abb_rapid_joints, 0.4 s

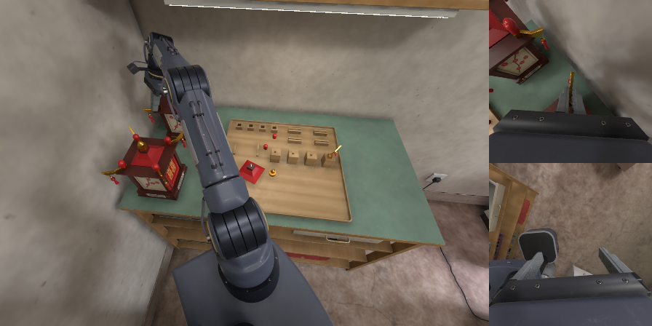R joints 28 1 1 83 -18 87 -28, 342 -463 348, 0 0 -100, 0 -100 0, 110. L joints 83 43 -10 33 -19 89 103, -4 795 187, -44 -8 -90, -18 98 0, 5. Torso joints 480. Base. Head 62 55. Camera 5 65 723, 27 51 -82, 88 -47 0
T_ROB_R: MoveAbsJ [27.7,0.9,0.7,82.9,-17.8,87.0,-27.5], vmax, fine, tool0;
T_ROB_R: g_MoveTo 110.0;
T_ROB_L: MoveAbsJ [83.4,43.3,-9.7,33.5,-19.4,89.2,103.2], vmax, fine, tool0;
T_ROB_L: g_MoveTo 5.2;
Set_torso [480.0];
Set_base [0.0,0.0,0.0];
Set_head [62.0,55.0];

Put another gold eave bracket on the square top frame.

T_ROB_L: MoveAbsJ [83.4,43.3,-9.7,33.5,-19.4,89.1,103.2], vmax, fine, tool0;
T_ROB_L: g_MoveTo 22.2;
